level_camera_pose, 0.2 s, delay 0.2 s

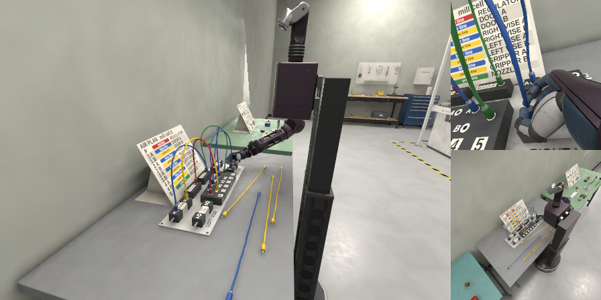R 35 475 1168, -42 55 -72, -86 0 50, 0, tips 15 30 89, 17 47 90, 5 36 58, -9 34 51, -18 34 45. Base. Camera 541, 1 31 95, 100 -2 0
R509619542458555428414500550000t500500500i500500500m500500500r500500500l500500500 B500500500

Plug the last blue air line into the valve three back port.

R510617543458555428414500550011t499492502i498509501m500500504r500499504l500499502
